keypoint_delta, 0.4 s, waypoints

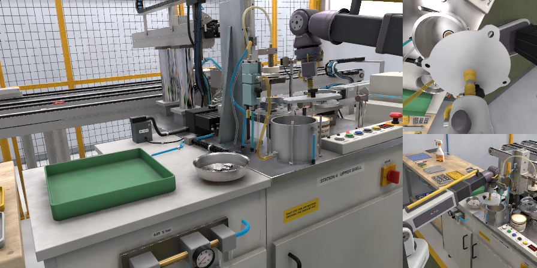R 287 150 900, 6 99 -10, 94 -9 -34, 0. Camera 338, -1 26 97, 100 6 0

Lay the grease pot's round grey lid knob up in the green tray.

R469487418460495537458504532
